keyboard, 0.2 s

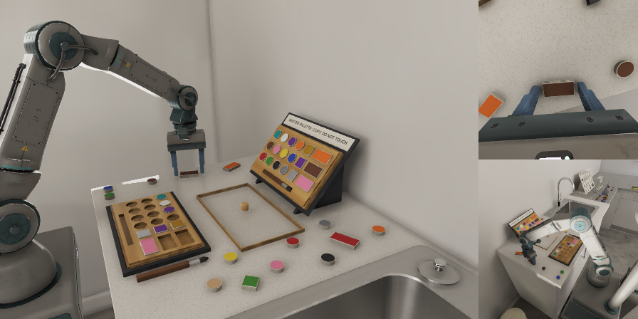R -170 427 1020, 0 100 0, -99 0 -16, 68. Base. Camera 447, -1 36 93, 100 4 0

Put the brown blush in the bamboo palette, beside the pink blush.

> f2 w1
